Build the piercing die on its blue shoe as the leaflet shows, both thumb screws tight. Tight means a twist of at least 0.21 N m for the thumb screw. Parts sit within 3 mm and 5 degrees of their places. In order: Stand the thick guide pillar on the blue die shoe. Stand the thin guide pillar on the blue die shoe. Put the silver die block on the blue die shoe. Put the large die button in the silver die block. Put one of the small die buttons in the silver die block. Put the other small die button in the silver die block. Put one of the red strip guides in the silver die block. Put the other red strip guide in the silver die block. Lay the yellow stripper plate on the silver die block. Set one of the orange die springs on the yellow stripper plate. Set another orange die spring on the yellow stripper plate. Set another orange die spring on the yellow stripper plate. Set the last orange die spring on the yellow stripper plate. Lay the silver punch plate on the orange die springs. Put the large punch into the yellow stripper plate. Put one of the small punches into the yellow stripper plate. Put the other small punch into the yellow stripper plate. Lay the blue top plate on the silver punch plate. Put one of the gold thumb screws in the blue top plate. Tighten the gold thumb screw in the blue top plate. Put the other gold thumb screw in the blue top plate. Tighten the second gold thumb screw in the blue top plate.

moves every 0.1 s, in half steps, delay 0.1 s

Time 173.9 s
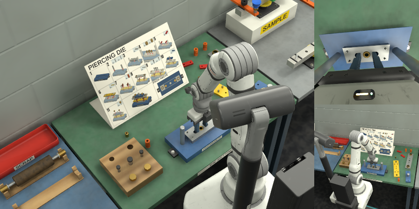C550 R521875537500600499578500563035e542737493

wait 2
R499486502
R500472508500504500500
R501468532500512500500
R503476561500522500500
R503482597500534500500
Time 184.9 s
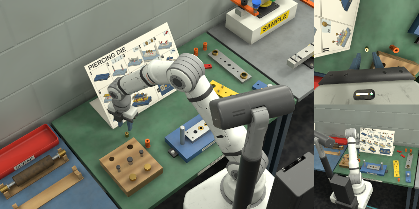C550 R444872536500600499588500452035e505753499

hold
R500510500
R500524500
R500540500
R502546501
R502540499
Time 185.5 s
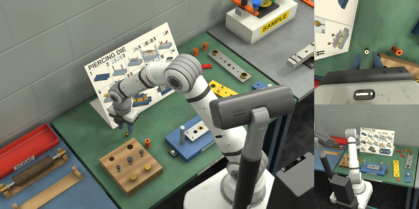C550 R444879536500600499588500452035e502756501

R501530498
R500518500
R500508500500500500474
R500502500
hold
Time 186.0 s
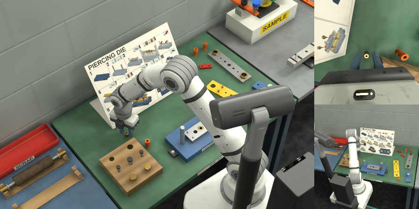C550 R444883536500600499588500452035e500758502

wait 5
R500500500500500500494
hold
hold
hold
hold
R502484501
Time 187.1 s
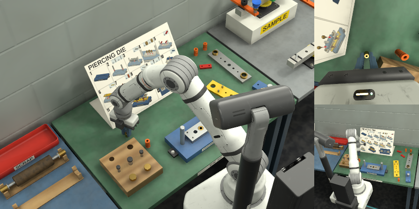C550 R444884536500600499588499452015e499758502

R508470500
R532458497
R559456496
R588456496
R610458494
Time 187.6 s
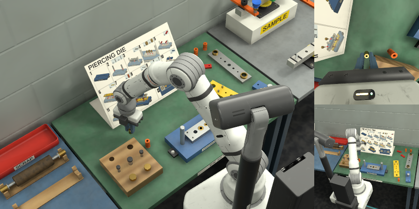C550 R450876536500600499588500452015e506752499

R621460491
R625464492
R627468493
R629470493
R629476491
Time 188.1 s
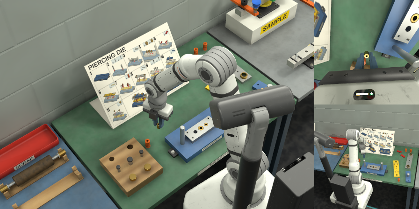C550 R481866534499600499588500452015e529740491

R625486492
R610502494
R591516495
R557524498
R529526500
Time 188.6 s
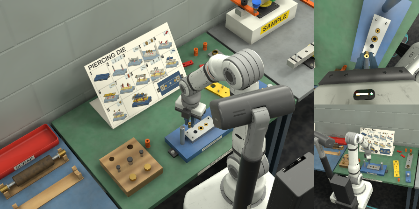C550 R511864532499600499588500452015e545735482

R510520501
R504512501
R500504500
hold
hold
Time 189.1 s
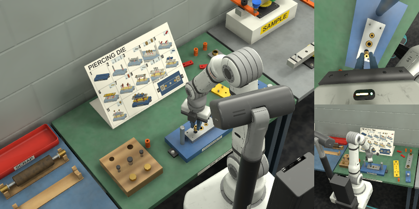C550 R515869532500600499588500452015e544735485

hold
hold
R500510500
R500522500
R500526500
R500524500
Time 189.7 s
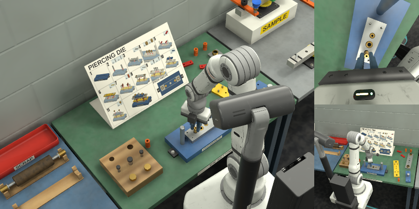C550 R515872532500600499588500452015e543736487

R501518498
R500512500
hold
hold
hold
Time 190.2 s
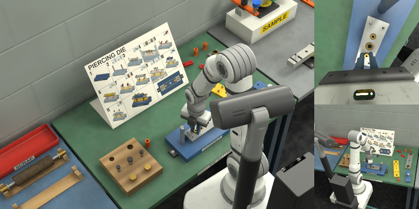C550 R515875532500600499588500452015e541737491

R500500500500500500514
hold
hold
hold
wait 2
R500486500
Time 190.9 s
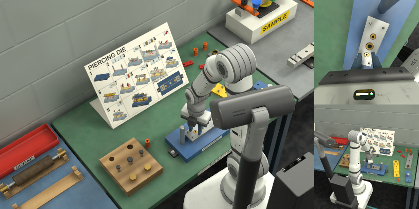C550 R515875532500600499588500452029e541737491

R500474506500500500504
R506472531500496500500
R510478561500490500509
R515486592500484500500
R518490611501482498506
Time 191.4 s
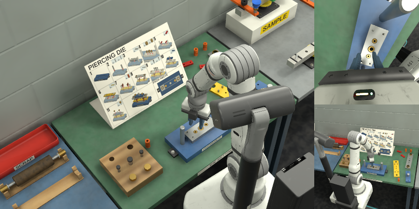C550 R516870538500600499589500455038e543737490

R519496624501480498500
R519498628500478500506
R521500629500478500500
R521502629502480499506
R519504628502480499500
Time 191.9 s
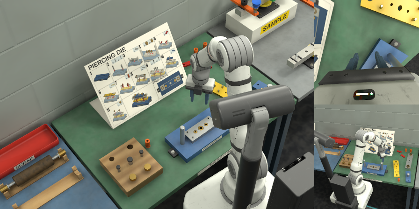C550 R521869570499600498596500472050e542744509

R519504628502480501506
R519506628502478501500
R520506626500478500506
R520508626501480498500
R518510626502480499504
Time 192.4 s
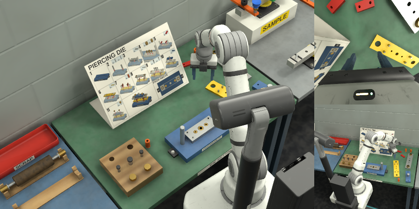C550 R526870604499600498600500491068e543758530

R517512615502482501500
R515512600502484501500
R512512574502488501500
R507512548502492501500
R501510525
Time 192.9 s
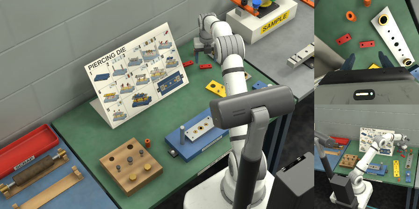C550 R530873632499600499600501507072e544777548

R501506511502498501503
R499504502
hold
R500500500
hold
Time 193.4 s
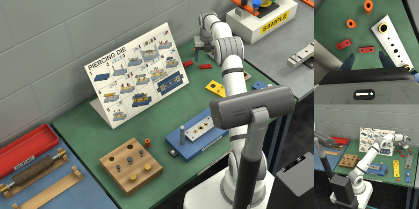C550 R530875635499600499600501509075e544781550

hold
R500510500
R500524500
R500540500
R498546499
R498542499
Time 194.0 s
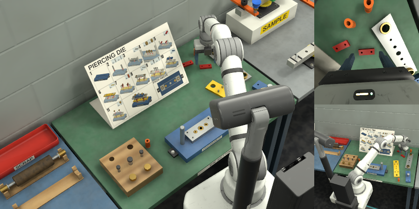C550 R530881635499600499600501509075e544783552

R501530498
R501516498
R500508500500500500472
hold
hold
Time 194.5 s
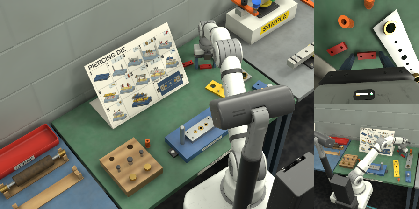C550 R530887635499600499600501509075e544786553

hold
hold
hold
hold
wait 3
R501484498
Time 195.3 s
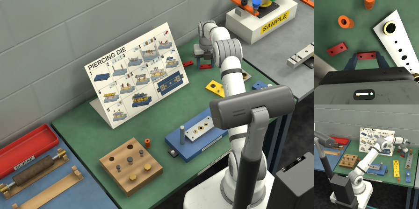C550 R530887635499600499600501509055e544786553

R501464496
R502436486500504500500
R500416471501510498500
R500406444500518500500
R500408421500524500500
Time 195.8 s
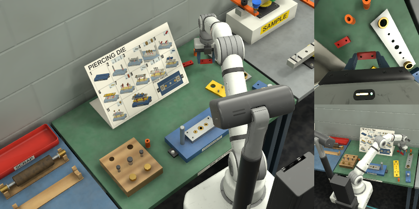C550 R530870629500600500600500502055e544773545

R502418405498530499500
R501428396498532499500
R500438390498534499500
R501444386498536499500
R503450382498538499500
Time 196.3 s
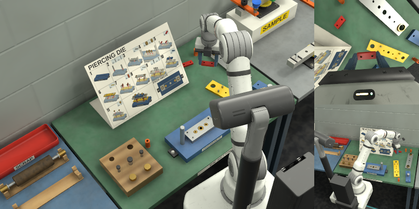C550 R531853605500600500597500476055e546754526

R501454382500538500500
R502460378500538500500
R502470376498538501500
R502484376498538501500
R500502377498538499500
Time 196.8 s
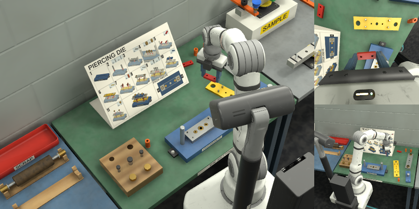C550 R531843573500600500583500444055e549738498

R500532385498536499500
R502562399498532499500
R502584428500524500500
R501588454500514500500
R498576477499508502500
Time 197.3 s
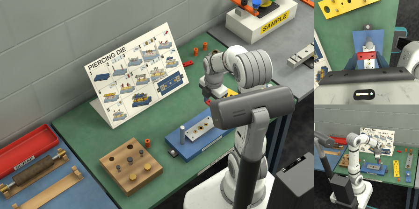C550 R532857548500600500564500424055e551734482

R498556491
R501534496
R501520498
R500512500
R500510500
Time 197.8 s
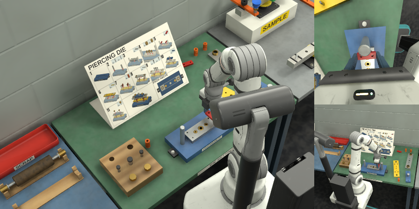C550 R532869546500600500563500422055e549736491

R500506500
hold
hold
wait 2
R500508500
R500518500
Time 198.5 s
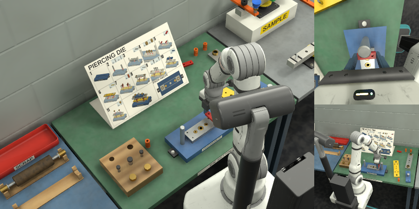C550 R532870546500600500563500422055e548737492

R500522500
R500518500
R501512498
R501510498
hold
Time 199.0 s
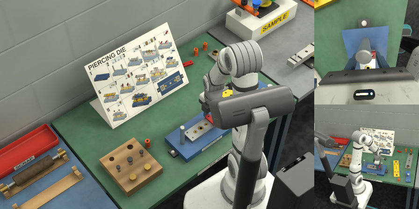C550 R532875546500600500563500422055e547738497

hold
hold
R500500500498500499513
hold
R500500500500500500500
hold
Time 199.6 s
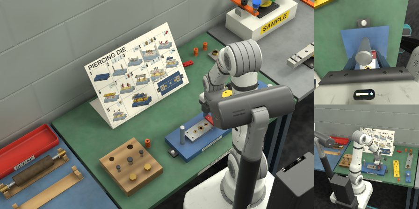C550 R532875546500600499563499422062e547738498

hold
hold
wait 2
R500482500
R500460500
R501430504500498500500
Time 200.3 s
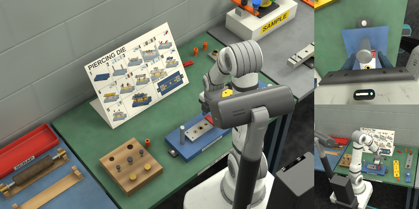C550 R532873546500600499563500422068e547738496

R500410515500494500500
R496396534500486500500
R494398559501476498500
R491422589499462498500
R489452611498452499503
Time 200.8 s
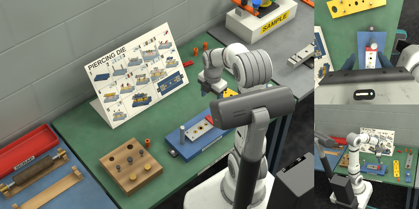C550 R531848555500600500573500431068e551734483

R487488625498446499500
R486514627500446500500
R486532627500446500500
R487542625502446501500
R486546623502448501500
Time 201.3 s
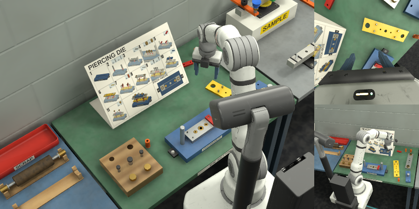C550 R527849587500600498596500473071e546742507

R482548622502450501500
R480548621502450501500
R476550620502450501503
R468548618502452501500
R459550613500458500500
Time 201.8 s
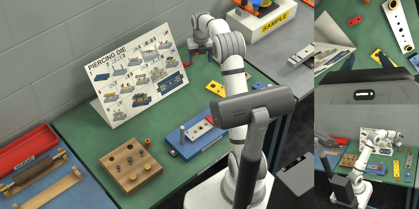C550 R522861619500600499598501519075e541761534

R449548598500468500500
R444546578502476501500
R457540550504486501500
R473536530502492501500
R485524515
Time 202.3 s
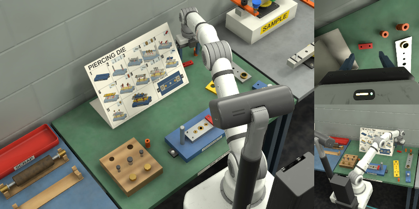C550 R510872639500600499591501541074e534788552

R493514504
R498506499
hold
hold
hold
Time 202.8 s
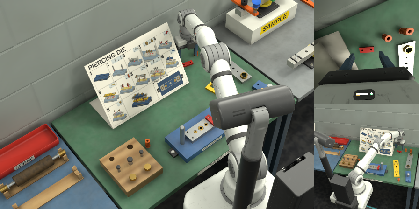C550 R509875640500600499591501542074e533792554

hold
R502510501
R502524501
R500540500
R500546500
R501540498
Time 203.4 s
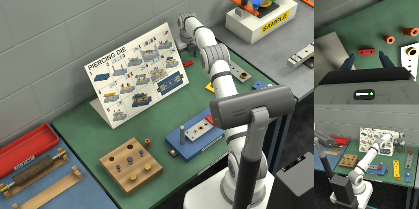C550 R509881640500600499591501542074e533794555

R501530498
R500516500
R499508502502500501472
hold
R501500498500500500500
